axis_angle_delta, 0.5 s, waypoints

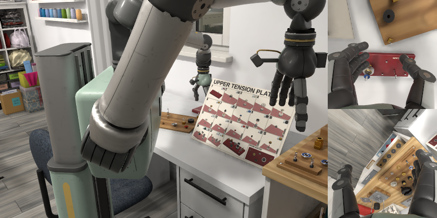R 467 -131 376, 0 0 -100, 0 100 0, 126, tips 0 -75 145, 23 74 147, 0 74 147, -23 74 147. L 279 679 120, 0 1 -100, -71 71 0, 64, tips 0 46 145, 23 -36 147, 0 -35 147, -23 -36 147. Base. Camera 261 -788 629, -12 93 -35, 99 11 -4

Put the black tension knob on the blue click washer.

right position: 0.0 0.0 0.0; rotation: -0.05 -0.98 0.19 0.1
left position: -6.0 -4.4 -3.1; rotation: -0.03 0.02 1.00 11.0; gripper: 5.3; thumb: 0.0 -0.9 0.0; index: 0.0 0.4 0.0; middle: 0.0 0.3 0.0; ring: 0.0 0.4 0.0
base: 0.0 0.0 0.0
